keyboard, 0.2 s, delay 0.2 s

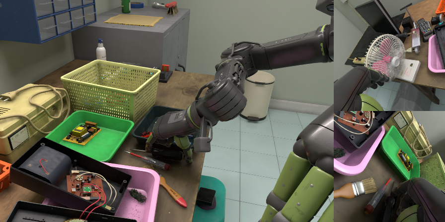R 19 416 554, 2 96 28, -95 -7 29, 62, tips 15 -5 125, 15 99 125, 7 44 74, -10 40 66, -22 39 59. L 135 193 171, 0 100 0, 85 0 53, 96, tips 15 12 123, 21 -106 124, 4 -106 125, -13 -107 122, -28 -104 102. Camera 437, 2 47 88, 100 -4 0

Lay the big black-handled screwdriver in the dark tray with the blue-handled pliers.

R> d1 x15 thumb 0 11 0 index 0 -12 -1
